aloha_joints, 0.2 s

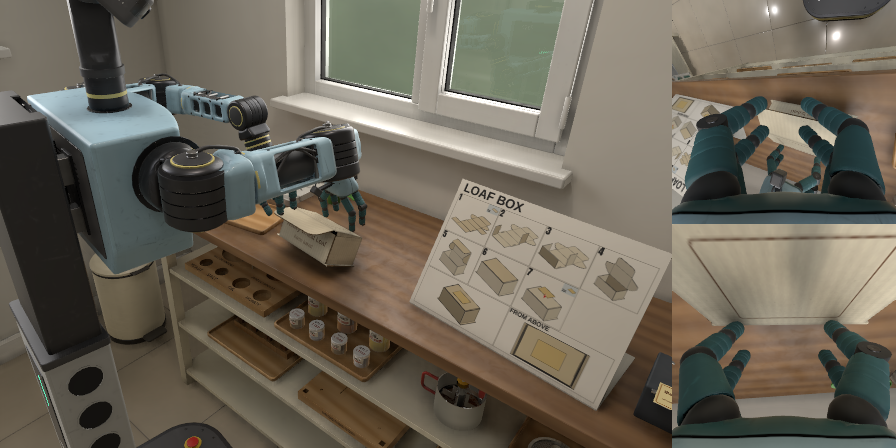R joints 89 2 -108 55 93 -70 -37, 582 -3 92, 14 0 -99, -1 100 0, 83, tips 18 -49 131, 19 50 131, -19 49 131, -19 -48 132. L joints 81 39 -84 122 84 -69 -8, 386 2 182, 7 -41 -91, 2 91 -41, 34, tips 18 25 131, 19 -25 131, -19 -25 131, -19 25 131. Torso joints 702. Base. Camera -220 -857 718, 59 65 -48, 75 -66 2
[1.416, 0.688, -1.474, 2.125, 1.457, -1.204, -0.146, 0.30, 0.018, 0.025, 0.131, 0.019, -0.025, 0.131, -0.019, -0.025, 0.131, -0.019, 0.025, 0.131, 1.553, 0.032, -1.887, 0.956, 1.626, -1.216, -0.641, 0.74, 0.018, -0.049, 0.131, 0.019, 0.050, 0.131, -0.019, 0.049, 0.131, -0.019, -0.048, 0.132, 0.702, 0.000, 0.000, 0.000]

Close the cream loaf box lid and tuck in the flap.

[1.416, 0.688, -1.474, 2.124, 1.459, -1.204, -0.147, 0.30, 0.018, 0.025, 0.131, 0.019, -0.025, 0.131, -0.019, -0.024, 0.131, -0.019, 0.026, 0.132, 1.549, 0.028, -1.892, 0.953, 1.622, -1.212, -0.639, 0.61, 0.018, -0.048, 0.131, 0.019, 0.047, 0.131, -0.019, 0.049, 0.131, -0.019, -0.049, 0.132, 0.702, 0.000, 0.000, 0.000]
